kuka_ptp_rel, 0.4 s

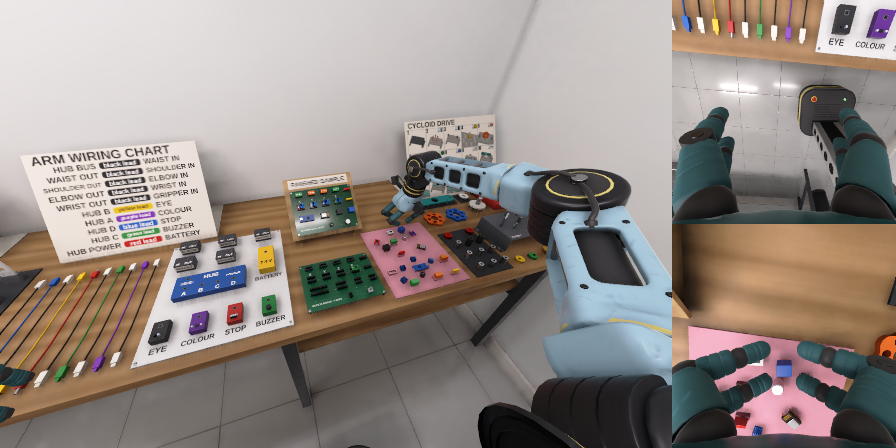R joints 106 52 -123 63 -72 65 -88, 602 -428 838, 21 2 -98, 7 -100 0, 22, tips 19 -19 109, 19 19 109, -19 19 109, -19 -19 109. L joints 101 90 -74 125 -74 112 -52, 333 359 991, 0 0 -100, 0 -100 0, 112, tips 19 66 131, 19 -66 131, -19 -66 131, -19 66 131. Torso joints 591. Base. Camera 133 -30 1301, 72 -27 -63, -35 -94 0

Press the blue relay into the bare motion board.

R: PTP_REL {A1 -0.34, A2 -0.76, A3 -2.14, A4 -0.43, A5 1.50, A6 -2.04, A7 -0.39}
L: PTP_REL {A1 -0.01, A2 0.05, A3 -0.01, A4 0.06, A5 -0.01, A6 -0.03, A7 0.00}
